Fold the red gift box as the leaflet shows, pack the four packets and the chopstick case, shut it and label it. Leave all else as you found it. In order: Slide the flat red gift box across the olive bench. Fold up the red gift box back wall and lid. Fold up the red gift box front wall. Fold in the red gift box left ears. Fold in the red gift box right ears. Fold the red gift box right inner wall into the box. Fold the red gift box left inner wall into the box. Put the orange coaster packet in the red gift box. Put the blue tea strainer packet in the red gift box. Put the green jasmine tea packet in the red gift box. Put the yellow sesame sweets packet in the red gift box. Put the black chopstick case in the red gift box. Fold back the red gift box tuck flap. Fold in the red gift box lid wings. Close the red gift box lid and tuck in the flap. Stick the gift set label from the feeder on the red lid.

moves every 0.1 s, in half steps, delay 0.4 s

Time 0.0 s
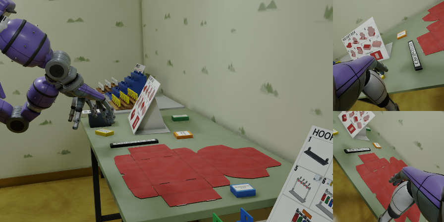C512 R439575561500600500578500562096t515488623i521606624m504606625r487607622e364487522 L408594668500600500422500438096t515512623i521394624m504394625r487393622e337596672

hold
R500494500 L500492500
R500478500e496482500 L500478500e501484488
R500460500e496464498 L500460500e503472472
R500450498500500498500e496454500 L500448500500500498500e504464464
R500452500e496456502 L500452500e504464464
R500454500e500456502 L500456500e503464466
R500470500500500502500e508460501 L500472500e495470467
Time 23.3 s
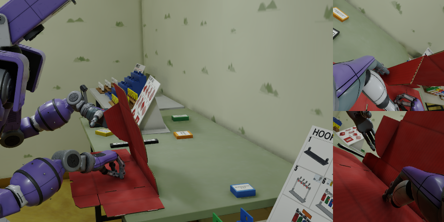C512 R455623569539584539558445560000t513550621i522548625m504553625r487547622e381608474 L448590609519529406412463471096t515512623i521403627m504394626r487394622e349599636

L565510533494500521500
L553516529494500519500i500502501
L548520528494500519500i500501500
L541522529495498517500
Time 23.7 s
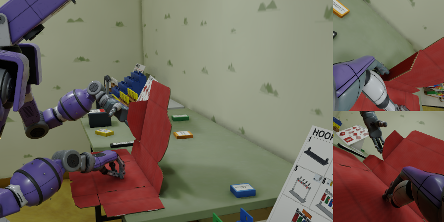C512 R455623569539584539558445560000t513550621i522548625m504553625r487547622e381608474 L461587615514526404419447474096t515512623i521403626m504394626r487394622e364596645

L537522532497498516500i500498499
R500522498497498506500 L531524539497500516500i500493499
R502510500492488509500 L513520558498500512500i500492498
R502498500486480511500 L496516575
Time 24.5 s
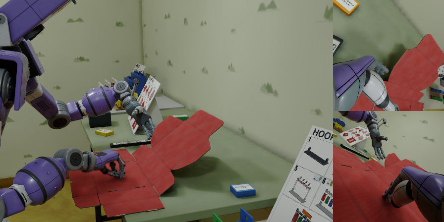C512 R455623569532587538555450567000t512548622i522548625m504553626r488546621e389607471 L476595633508521403434428479096t515512623i521396625m504394626r487394622e386586652

R502472498486474511500t504504499i499498499m500496499
R500472498486474509500t504505499
R498482500493484507500t504505498i499497498m501496498 L500502500
Rt504503499i500499499m501496498
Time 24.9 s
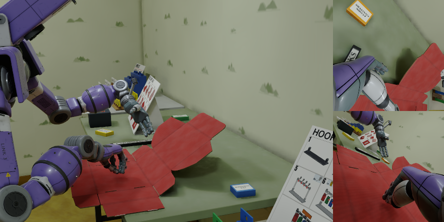C512 R455618569520592533544462581000t512547622i521547624m504553625r488549621e408601466 L473595643508521402435427479096t515512623i521394624m504394626r487394622e385583655

R500500500500498500500
Rt505508497i499496498m500495497
R500500500t505509497i499495498m500494497r500499500
Rt505510496
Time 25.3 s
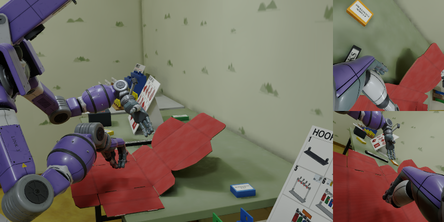C512 R454614568511595529536469588000t512547622i521547624m504552626r488550621e418597465 L473596643508521403435427479096t515512623i521394624m504394626r487394622e385583655

Rt505511496i499495497
Rt505510497
Rt505511496
Rt505509497i500496498
hold
Rt505507498i500497499m501495498r500501500
Ri499497498
hold
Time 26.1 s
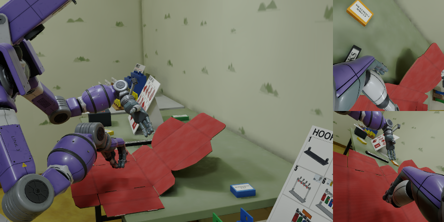C512 R454614568512595529535469588000t512548622i521547624m503552626r488549621e418597465 L473596643508521403435427479096t515512623i521394624m504394626r487394622e385583655

Rt504504499i499498499
Ri500498499m501495498
Rt505506498
Rt505504499
Ri500499499m501496498
Rt504504499
hold
Rt504505498i499498499m501495497
hold
Rt504506498
Rt505511496i499495498m501494497r500499500
Rt505513495i499494497m501493496
Rt505511496i499495498m501493497
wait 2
Ri500495497
hold
Rt505506498i500498499m500494497r500501500
Rt504506498
hold
Rt504505498i499499499m501495497
hold
Rt505506498i499498499
Rt505512496i499495498m501493497r500499500
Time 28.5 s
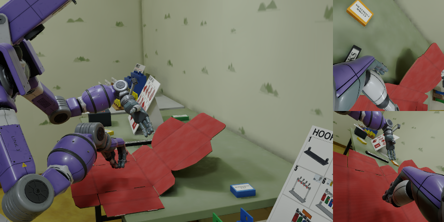C512 R454614568512595529535469588000t511548622i520546624m504553627r488549621e418597465 L473596643508521403435427479096t515512623i521394624m504394626r487394622e385583655

Rt505513495i499494497m501493496
Rt505512495i500495497
Rt506512495
Rt505510496i500496498m501493496
Rt505511496i499496498
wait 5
Rt505510496
hold
Rt505511496
hold
hold
Rt505510496
Ri499496498m500493497
hold
Rm501493497
Rt505508497i500497499
Rt506510496i500496498
Rt506511496
Rt506513495i499494497m501492496
Rt507521489i499489494m501489494r501499499
hold
Rt507521489
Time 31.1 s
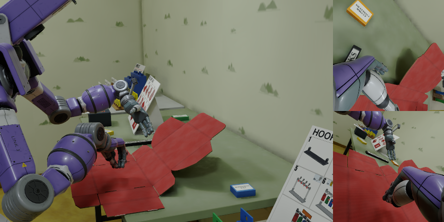C512 R454614568512595529535469588000t511548622i521546624m504553627r488549621e418597465 L473596643508521403435427479096t515512623i521394624m504394626r487394622e385583655

Rt508524487i500487493m501486493r500499499
Rt509525486i500486493
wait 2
Rt507523488i498488494m499486493
Rt507522488i498489494
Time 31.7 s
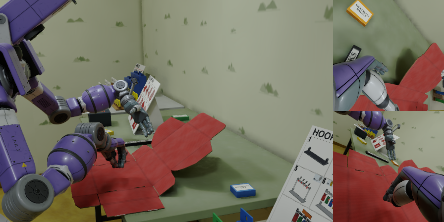C512 R454614568512595529535469588000t512550621i521545623m505555627r488547620e418597465 L473596643508521403435427479096t515512623i521394624m504394626r487394622e385583655

Rt506519490i498490495m500488493r500501501
Rt505511495i499495497m502491495r500502501
Rt506513494i498495497
Rt506517492i498492496m502490495r499500500
Rt507522488i498488494m502488494r500499500
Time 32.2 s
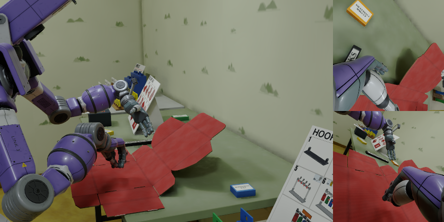C512 R454614568512595529535469588000t511551621i521544623m502553627r488547619e418597465 L473596643508521403435427479096t515512623i521394624m504394626r487394622e385583655

hold
Rt506519490i498491495
Rt506518490
Rt506519490
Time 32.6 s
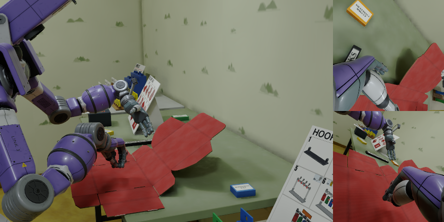C512 R454614568512595529535469588000t512551621i522544623m503554627r488548620e418597465 L473596643508521403435427479096t515512623i521394624m504394626r487394622e385583655

R500504500502506498500t509521488i501489494m502486493r500499499 L511508494499502504500
R500508498509518496500t510523488 L532524482496504509500
R501512496514526493500t509523487 L547532467495504513500
R503514496514528491500i500489494 L552532453497502514500
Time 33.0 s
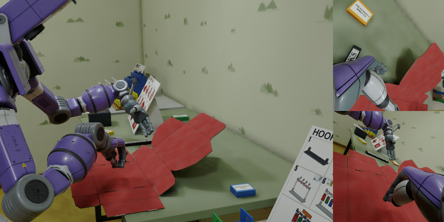C512 R454614568512595529535469588000t509551621i518543622m503555627r488548620e418597465 L473596643508521403435427479096t515512623i521394624m504394626r487394622e385583655

R500514498512528490500t508523487 L546524444498502510500
R496516497512528490500m501485492 L531512437
R495520497514526491500 L521502433
R498524498514526491500t508521488i499490495m502486493 L521500433
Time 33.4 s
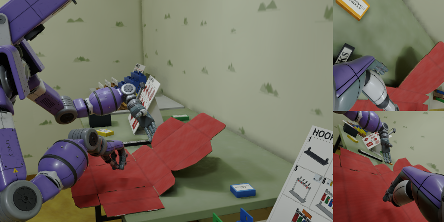C512 R455616568521592534547460579000t510551621i520543622m503555627r488547619e406601466 L481601637504519402441421483096t515512623i521394624m504394626r487394622e395583651

R500530498510522492500t507518490i499492496m504489494r500501501 L521496437
R500534498t507518491i499492496 L514488448501498496500
R500528498500504498500 L496474458502498490500
R498522498t506521488i496488494m503488494r500499500 L469456471505500483500
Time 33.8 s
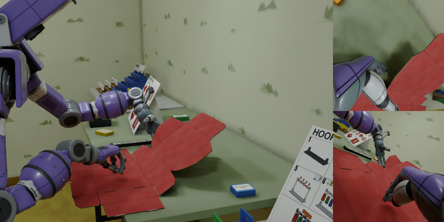C512 R455620568534586537559449563000t511552621i520543622m500554626r488546619e388607471 L487603623503518402443420483096t515512623i521394624m504394626r487394622e399586646

Rt505516492i497490496m502489495 L450448484507500475500
Rt504511495i497492497m502490496r499500500 L438448486508502471500
Rt503506497i498494497m501492496 L436458483508502469500
Rt504502499i500496498m501494497r500502501 L440474484509500465500
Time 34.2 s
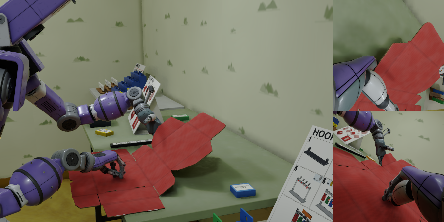C512 R455623567538584538560446558000t513553620i522544623m503553626r488547620e381607473 L486597614505520402437424481096t515512623i521394624m504394626r487394622e396589645

Rt505499501i501498500m501494498 L446488485509500463500
Rr500501501 L444496485510502461500m499500500e420530472
L444504485509502463500
L446510485509502463500m499501500
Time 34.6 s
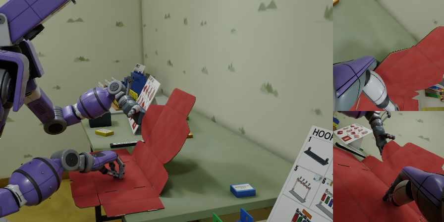C512 R455623567539584538560446559000t511551621i520544623m503554627r488547620e381607473 L473589610511526404422443476096t515512623i521394624m504393626r487393622e379593647

L444514483511500463500r500501500
L444518483511500463500
L446524483509502463500m500502500
L449530482509502463500
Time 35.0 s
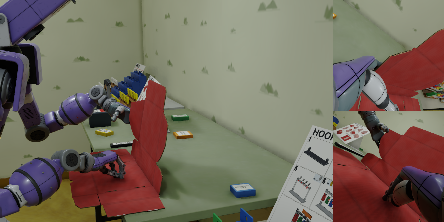C512 R455623567539584538560446559000t512550622i521545624m503554627r488548621e381607473 L461589607518529406409469473096t515512623i521394624m504393625r488393622e361599640

L452536482509500463500
L456538485509500463500m500502500
L460544486511502463500e459506419
L466546485511502465500r499502500e474506428
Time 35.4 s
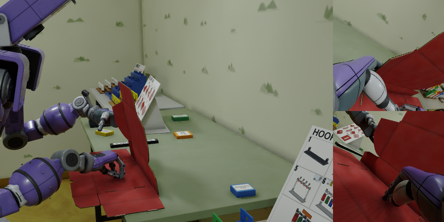C512 R455623567539584538560446559000t512550622i521545624m503554627r488548621e381607473 L449594604527531409404498471096t515512623i521394624m504393625r488392621e343603626

L472544486508502469500m499502500e479502451
L481536492505502476500r499503501e488498477
L500510498501502494500e496496507
L520478504494502519500
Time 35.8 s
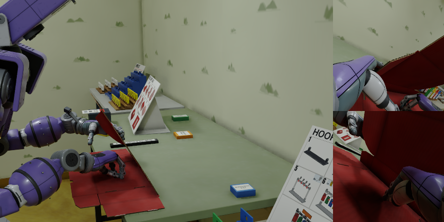C512 R455623567539584538560446559000t512550622i521545624m503554627r488548621e381607473 L441602601536530412408527472096t515512623i521394624m504394625r488392621e334604610

L533458507489502535500m500500501
L539454510488502538500m500499500
L543458509488500538500
L545464511488500538500r501503501
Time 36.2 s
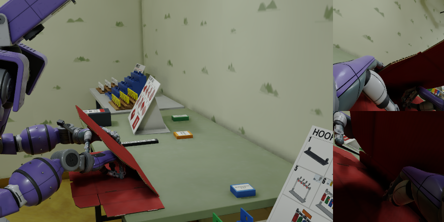C512 R455623567539584538560445559000t512550622i521545624m503554627r488548621e381607473 L440604600537529412409532473096t515512623i521394624m504395625r487393621e332603611

L546470513488500538500
L550472514488500538500
L552478514489500537500
L556482515488498538500r501501500e583484553
